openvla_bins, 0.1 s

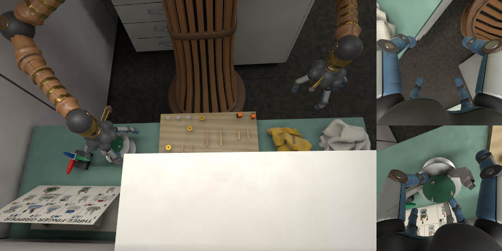R -330 81 1076, 11 34 94, 48 81 -34, 81, tips 0 -50 178, 115 0 177, 0 50 178, -116 0 176. L 559 -162 1080, 10 33 94, -99 2 10, 150, tips 0 85 179, 85 0 179, 0 -84 179, -84 0 179. Base. Camera 1125, -10 -33 -94

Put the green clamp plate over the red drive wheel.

128 129 130 128 128 128 86 128 128 128 128 128 128 128 128 128 128 128 128 128 128 128 128 128 128 196 128 128 128 128 128 128 128 128 128 128 128 128 128 128 128
